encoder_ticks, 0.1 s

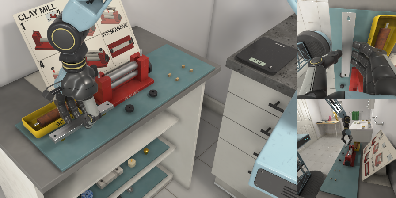R joints -18 36 5 107 -5 37 36, 655 241 80, 0 0 -100, 99 -17 0, 24, tips 0 -24 175, 30 23 178, 0 23 178, -30 23 178. Torso joints 530. Camera 101 723 736, 44 -64 -63, -82 -57 1
1846,2460,2110,3263,1990,2472,2454,24,0,-24,175,30,23,178,0,23,178,-30,23,178,530

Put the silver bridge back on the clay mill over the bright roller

1847,2441,2111,3262,1993,2492,2453,9,0,-3,166,30,11,174,0,11,174,-30,11,174,531
